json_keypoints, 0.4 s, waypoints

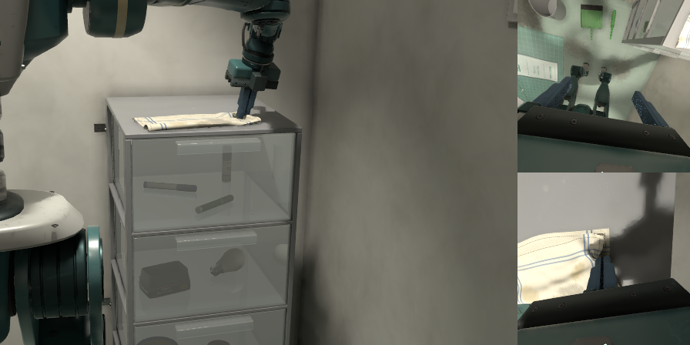R 552 -555 231, 26 12 -96, 11 -99 -9, 3. L 346 -65 467, 0 0 -100, 0 -100 0, 110. Camera -919 -105 564, 91 -30 -29, -31 -95 4
{"right": {"points": [520.3, -569.5, 346.0, 550.5, -543.9, 232.1, 553.0, -566.2, 230.0]}, "left": {"points": [346.2, -64.5, 587.1, 346.4, -129.7, 467.2, 346.2, 0.3, 467.0]}}

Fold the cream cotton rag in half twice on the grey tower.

{"right": {"points": [532.2, -536.1, 369.1, 550.2, -531.3, 250.0, 552.4, -552.9, 251.5]}, "left": {"points": [346.6, -64.9, 587.0, 346.8, -130.1, 467.0, 346.6, -0.1, 466.9]}}
